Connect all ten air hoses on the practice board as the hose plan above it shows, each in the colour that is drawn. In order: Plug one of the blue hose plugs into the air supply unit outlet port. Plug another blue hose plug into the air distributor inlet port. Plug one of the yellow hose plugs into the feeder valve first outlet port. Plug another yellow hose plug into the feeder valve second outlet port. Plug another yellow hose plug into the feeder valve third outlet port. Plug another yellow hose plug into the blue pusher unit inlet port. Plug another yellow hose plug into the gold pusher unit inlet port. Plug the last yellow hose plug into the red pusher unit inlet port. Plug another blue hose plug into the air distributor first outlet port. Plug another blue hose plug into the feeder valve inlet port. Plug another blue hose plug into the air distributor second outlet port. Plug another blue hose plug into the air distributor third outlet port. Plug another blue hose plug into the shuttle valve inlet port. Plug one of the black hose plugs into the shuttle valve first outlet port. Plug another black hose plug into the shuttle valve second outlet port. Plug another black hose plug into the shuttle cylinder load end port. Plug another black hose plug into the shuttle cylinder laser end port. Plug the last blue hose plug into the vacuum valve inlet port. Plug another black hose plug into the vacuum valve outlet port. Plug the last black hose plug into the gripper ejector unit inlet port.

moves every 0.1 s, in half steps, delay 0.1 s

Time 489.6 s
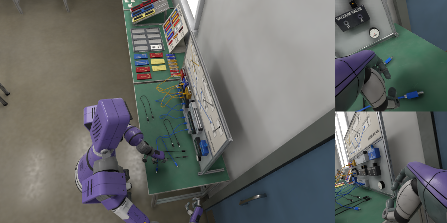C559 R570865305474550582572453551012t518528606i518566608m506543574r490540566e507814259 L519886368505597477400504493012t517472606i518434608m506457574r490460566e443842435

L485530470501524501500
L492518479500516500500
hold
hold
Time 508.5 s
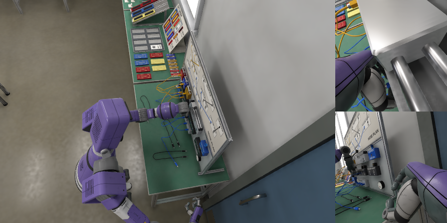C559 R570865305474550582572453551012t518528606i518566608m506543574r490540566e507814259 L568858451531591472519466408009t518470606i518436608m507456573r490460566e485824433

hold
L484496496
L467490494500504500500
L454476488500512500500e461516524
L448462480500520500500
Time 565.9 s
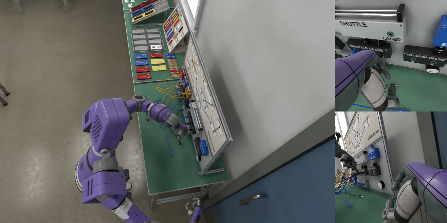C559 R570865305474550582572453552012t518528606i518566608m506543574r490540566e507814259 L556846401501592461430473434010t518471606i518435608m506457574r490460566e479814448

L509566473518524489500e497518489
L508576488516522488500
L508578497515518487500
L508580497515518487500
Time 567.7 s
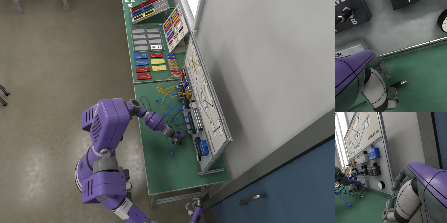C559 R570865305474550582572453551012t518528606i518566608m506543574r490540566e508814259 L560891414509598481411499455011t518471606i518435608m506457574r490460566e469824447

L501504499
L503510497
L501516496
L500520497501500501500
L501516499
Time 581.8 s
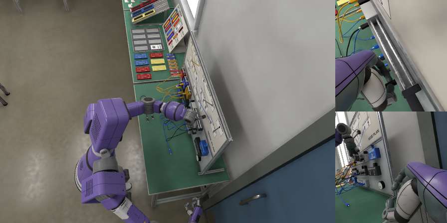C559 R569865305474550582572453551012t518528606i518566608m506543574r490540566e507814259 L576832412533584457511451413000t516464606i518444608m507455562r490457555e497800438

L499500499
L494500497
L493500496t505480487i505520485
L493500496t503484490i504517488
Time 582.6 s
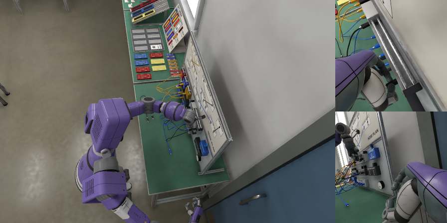C559 R570865305474550582572453551012t518528606i518566608m506543574r490540566e508814259 L576832412533584457511451413000t518464606i519444608m507455562r490457555e496801438

hold
L497500497
L499500499t502483490i504517488
Lt501494497i501507497
Lt500501500i500499500
hold
Lt500502500i500498500
Lt500503500i500498500
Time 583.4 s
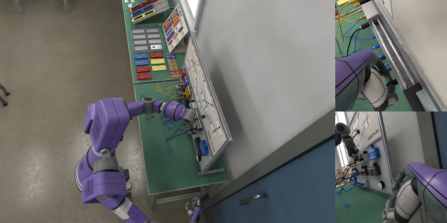C559 R570865305474550582572453551012t518528606i518566608m506543574r490540566e507814259 L575832411533584457511451413002t518466606i519442608m507455562r490457555e496801438

Lt500506500i499493500m500500502r500501502
Li499492499m500501506r500501505
Lt499502500i499496500m500502507r500502507
Lm500501507r500502506
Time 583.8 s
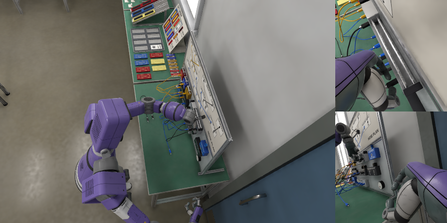C559 R570865305474550582572453551012t518528606i518566608m506543574r490540566e507814259 L575832411533584457511451413010t518471606i518435608m507457568r490458560e496801438

Li500501500m500500506r500501505
Lt500499500
Lr500500502
hold
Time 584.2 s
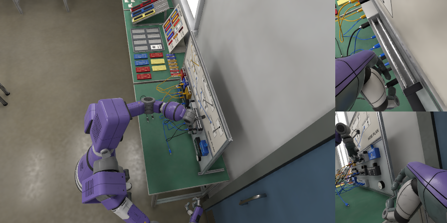C559 R570865305474550582572453551012t518528606i518566608m506543574r490540566e507814259 L575832411533584457511451413009t517470606i518436608m507457574r490460566e496801438

hold
L484494496500502500500
L469488493500504500500e485500522
L460480485500512500500
L459472476500520500500e486478530
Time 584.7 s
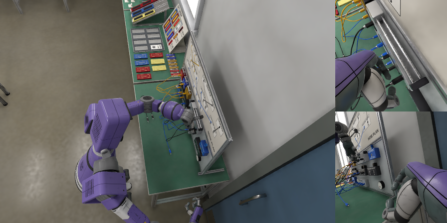C559 R570865305473550582572453552012t518528606i518566608m506543574r490540566e507814259 L570830409531584456507451413009t518470606i518436608m507457574r490460566e494801442

L466470466501528499500e491464527
L477480457503530500500e499468513
L488496448503532500500
L495510444504532498500
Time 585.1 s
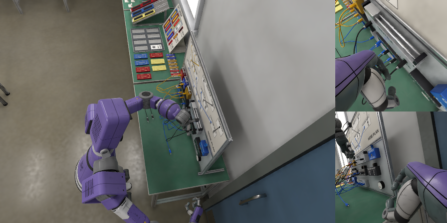C559 R570865305474550582572453551012t518528606i518566608m506543574r490540566e508814259 L564826400522585451488453413009t518470606i518436608m507457574r490460566e493795445

L497516441506532497500
L497518441504532496500
L500520443504532496500
L501524446507532495500t500501500
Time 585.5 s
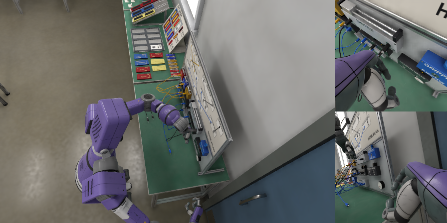C559 R570865305474550582572453551012t518528606i518566608m506543574r490540566e508814259 L563830387512586451465457417009t518470606i518436608m507457574r490460566e496797440

L497532453508530494500e508506486
L491540462510528493500
L486546471512528492500
L481552477514528494500i500499500
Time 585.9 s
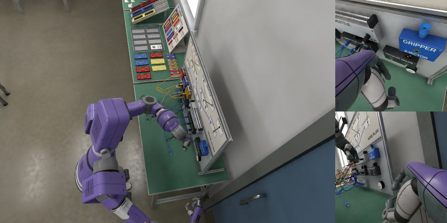C559 R570865305474550582572453551012t518528606i518566608m506543574r490540566e508814259 L562837379506589455448464422010t517471606i518436608m507457574r490460566e497799438

L479554475514528491500
L479550475514526491500
L476552478515526492500
L475554483514528491500
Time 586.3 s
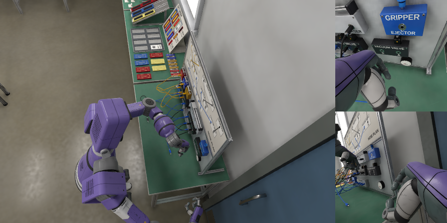C559 R570865305474550582572453551012t518528606i518566608m506543574r490540566e508814259 L557850374503594466429478433010t517471606i518435608m507457574r490460566e495805437

L477556487512526492500e489516506
L477558492512522492500
L477562501510520493500
L476568511507518493500t500501500
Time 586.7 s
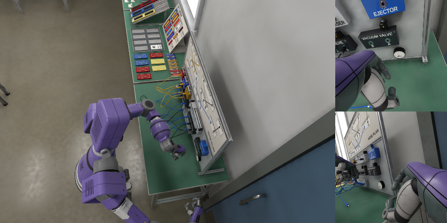C559 R570865305474550582572453552012t518528606i518566608m506543574r490540566e507814259 L552861372503596473418487445010t517471606i518435608m507457574r490460566e493808437

L475576518507516493500e471524517
L475576521507516493500
L477572525507516493500
L476562529507514493500
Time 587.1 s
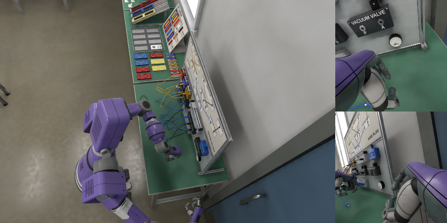C559 R570865305474550582572453551012t518528606i518566608m506543574r490540566e507814259 L547877376505597478411494455011t517472606i518435608m507457574r490460566e487813441

L477552546504510496500
L480542563503506497500e461494540
L483532571500504497500
L485524570i500499500
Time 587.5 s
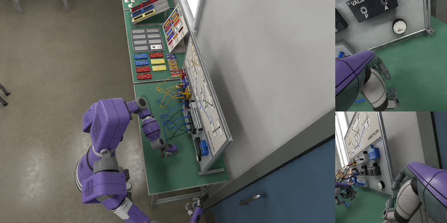C559 R570865305474550582572453551012t518528606i518566608m506543574r490540566e508814259 L542889389507598480408499462011t517472606i518435608m507457574r490460566e477815449

L488518557500502500500
L493510534
L495506517
L499502504
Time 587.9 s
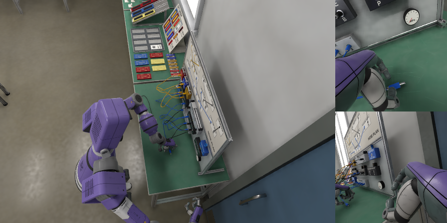C559 R570865305474550582572453551012t518528606i518566608m506543574r490540566e508814259 L540892398507598480407499463011t517472606i518434608m507457574r490460566e471814454

hold
hold
L500508500501502501500
L501518499501504501500
L501520499501504501500e508504494
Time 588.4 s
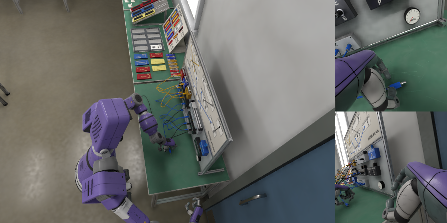C559 R570865305474550582572453551012t518528606i518566608m506543574r490540566e508814259 L540892398506598481407499463011t517472606i518434608m507457574r490460566e472814453

L501516501503502500500
L500508500
hold
L500500500
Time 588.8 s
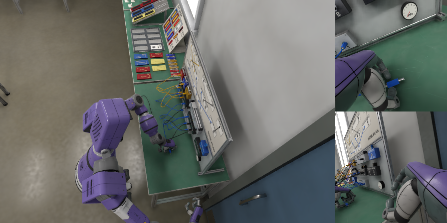C559 R570865305474550582572453551012t518528606i518566608m506543574r490540566e507814259 L540896398506598482406499465011t517472606i518434608m507457574r490460566e473815452

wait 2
L500502500
hold
L500504500
hold
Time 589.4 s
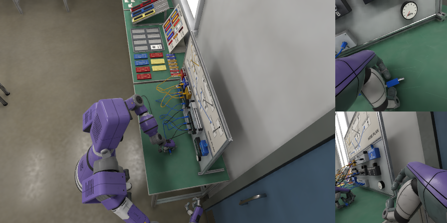C559 R570865305474550582572453551012t518528606i518566608m506543574r490540566e507814259 L540896398506598482406499465011t517472606i518434608m507457574r490460566e473815452

L500504500
hold
Lt500501500
L500502500
hold
hold
Lt500500501
Li499499501
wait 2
Lt500495500i500505500
hold
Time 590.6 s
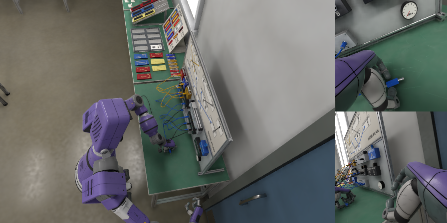C559 R570865305474550582572453551012t518528606i518566608m506543574r490540566e507814259 L540896398506598482406499465011t517472606i517434608m507457574r490460566e473815452

Li501505500
Li501505500
Li501505500
Lt500498500i500505500
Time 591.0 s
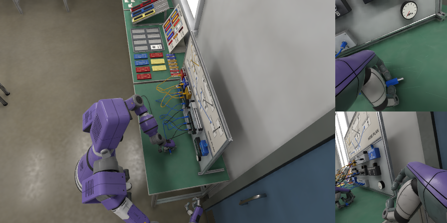C559 R570865305474550582572453551012t518528606i518566608m506543574r490540566e507814259 L540896398506598482406499465004t517467606i519441608m507457574r490460566e473815452

Lt500501500i500501500
Lt500498499i500502499m500500499r500500499
Lt501497498i501502498m500500497r500500497
L500498500t501493497i501506497
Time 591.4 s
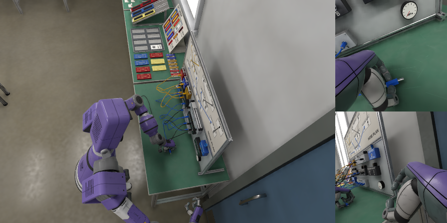C559 R570865305474550582572453551012t518528606i518566608m506543574r490540566e507814259 L540896398506598482406499465002t518467606i519442607m507457572r490460564e473815452

L499494501t501489494i502511493m500500497r500500497
L499490501t501488494i502512493m500500497r500500497
L500488500t500493497i501506497m500500497
L500486500t500496498i500503499m500500497r500500497
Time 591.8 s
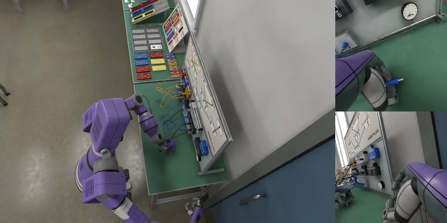C559 R570865305474550582572453551012t518528606i518566608m506543574r490540566e507814259 L540894398506598482406499465000t517465605i520444606m507457568r490460561e472814453

L501486501t501496498m500500497
L501490501m500500497r500499497
Lt501493497i501507498m500500497
hold
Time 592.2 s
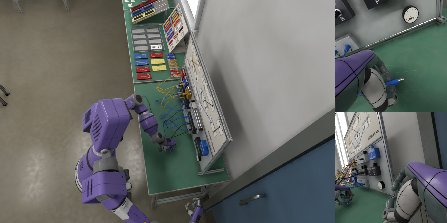C559 R570865305474550582572453551012t518528606i518566608m506543574r490540566e507814259 L540892399506598482406499465000t518465606i519444607m507457565r490459557e472813454

Lm500499498r500499499
hold
L504498493t501492496i501508496m500499499r500499499
L509494484499498501500
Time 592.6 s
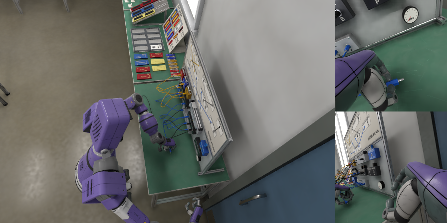C559 R570865305474550582572453551012t518528606i518566608m506543574r490540566e507814259 L540892398506598482406499465001t517465606i519444608m507455563r490458556e473814453

L517488472497494500500
L524482459497492500500
L525476458496488502500
L524470471494480503500e530498476
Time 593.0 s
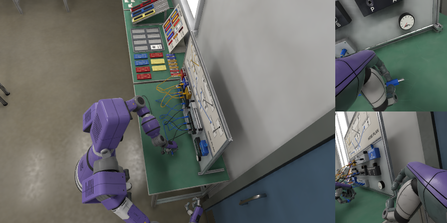C559 R570865305474550582572453551012t518528606i518566608m506543574r490540566e507814259 L545888390506598480409498459001t517465606i519444607m507455562r490457556e478815448

L523468481494474503500
L523468486496472504500t501491496i502508496r500499500
L522470488495470506500t501492496
L521470489493470505500
